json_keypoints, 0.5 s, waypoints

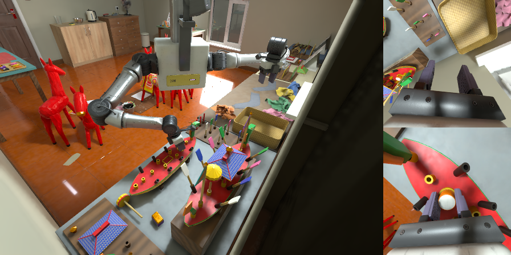R 401 -78 842, -5 32 -95, 99 17 1, 33. L 330 400 1170, 0 0 -100, 0 100 0, 50. Base. Camera 1125 -225 1552, -76 21 -62, 24 97 4
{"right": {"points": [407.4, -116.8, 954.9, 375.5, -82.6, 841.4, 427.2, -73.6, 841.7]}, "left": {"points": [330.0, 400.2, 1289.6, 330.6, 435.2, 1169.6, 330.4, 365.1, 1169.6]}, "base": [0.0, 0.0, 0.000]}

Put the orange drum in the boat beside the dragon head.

{"right": {"points": [407.3, -116.8, 951.0, 368.6, -83.8, 837.3, 434.1, -72.4, 837.7]}}
